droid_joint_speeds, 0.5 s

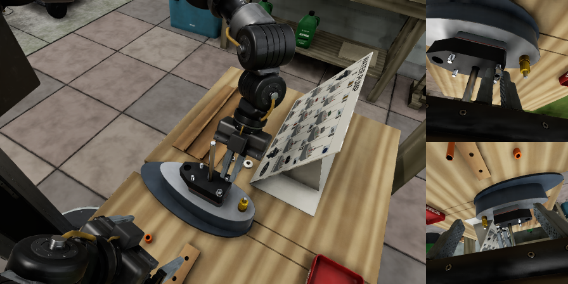R joints 87 27 -97 119 -48 -16 102, 469 -8 992, 17 56 -81, -96 29 0, 110. L joints 85 39 -96 88 -63 18 42, 551 201 953, -8 -46 -88, 99 -17 0, 12. Torso joints 791. Base. Camera 602 -128 1468, -18 61 -77, 94 34 5

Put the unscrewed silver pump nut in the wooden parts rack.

[0.00, -0.01, 0.00, 0.00, 0.00, 0.00, 0.00, 0.00, 0.02, 0.01, 0.01, 0.02, -0.02, 0.02, 0.01, 1.00, 0.000, 0.000, 0.000, 0.000]
